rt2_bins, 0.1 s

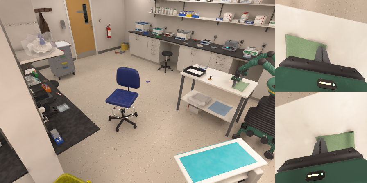R 550 -166 29, -1 0 -100, -100 1 1, 3. L 556 144 31, -1 0 -100, 100 -1 -1, 3. Base. Camera 2 2653 1261, 62 -57 -54, -68 -74 0

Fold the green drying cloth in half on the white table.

0 130 127 127 128 128 128 221 131 128 126 128 128 128 221 128 128 128
